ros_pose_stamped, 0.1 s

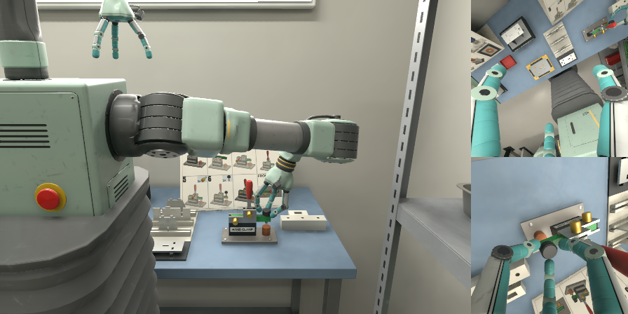R 428 -448 101, 0 33 -94, 71 67 24, 35, tips 0 -26 147, 22 13 147, -23 13 147. L 453 -11 584, 0 0 -100, 0 -100 0, 142, tips 0 82 147, 71 -41 147, -71 -41 147. Base. Camera -512 -348 554, 96 0 -28, 0 -100 0
right_pose: {position: {x: 0.4280, y: -0.4482, z: 0.1008}, orientation: {x: -0.378, y: -0.910, z: -0.155, w: 0.063}}
right_gripper: {position: 0.0354}
right_thumb: {thumb_x: 0.0000, thumb_y: -0.0256, thumb_z: 0.1472}
right_index: {index_x: 0.0222, index_y: 0.0126, index_z: 0.1468}
right_middle: {middle_x: -0.0225, middle_y: 0.0128, middle_z: 0.1466}
left_pose: {position: {x: 0.4527, y: -0.0113, z: 0.5839}, orientation: {x: -1.000, y: 0.000, z: 0.001, w: 0.001}}
left_gripper: {position: 0.1421}
left_thumb: {thumb_x: 0.0000, thumb_y: 0.0820, thumb_z: 0.1466}
left_index: {index_x: 0.0711, index_y: -0.0410, index_z: 0.1465}
left_middle: {middle_x: -0.0711, middle_y: -0.0410, middle_z: 0.1465}
base: {forward: 0.0000, left: 0.0000, turn_left: 0.000}

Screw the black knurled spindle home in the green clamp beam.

right_pose: {position: {x: 0.4272, y: -0.4483, z: 0.1011}, orientation: {x: -0.083, y: -0.982, z: -0.166, w: 0.015}}
right_gripper: {position: 0.0352}
right_thumb: {thumb_x: 0.0000, thumb_y: -0.0254, thumb_z: 0.1472}
right_index: {index_x: 0.0218, index_y: 0.0127, index_z: 0.1460}
right_middle: {middle_x: -0.0226, middle_y: 0.0129, middle_z: 0.1466}
left_pose: {position: {x: 0.4527, y: -0.0114, z: 0.5839}, orientation: {x: -1.000, y: 0.000, z: 0.001, w: 0.002}}
base: {forward: 0.0001, left: 0.0000, turn_left: 0.000}
